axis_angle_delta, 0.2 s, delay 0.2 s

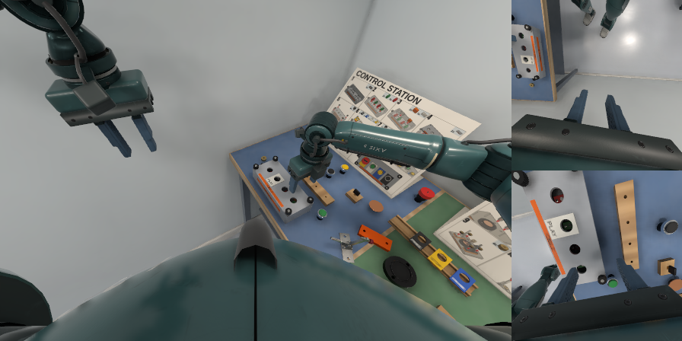R 448 -147 959, 1 0 -100, 48 -88 0, 70. L 362 216 1194, -1 0 -100, -34 94 0, 33. Base. Head 0 50. Camera 106 0 1430, 64 0 -77, 0 -100 0

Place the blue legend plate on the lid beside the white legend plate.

right position: -6.7 -10.6 -0.4; rotation: -0.15 0.99 0.06 0.3
left position: 0.0 0.0 0.0; rotation: 0.91 -0.41 0.04 0.1
base: 0.0 0.0 0.0
head: -0.1 -0.1
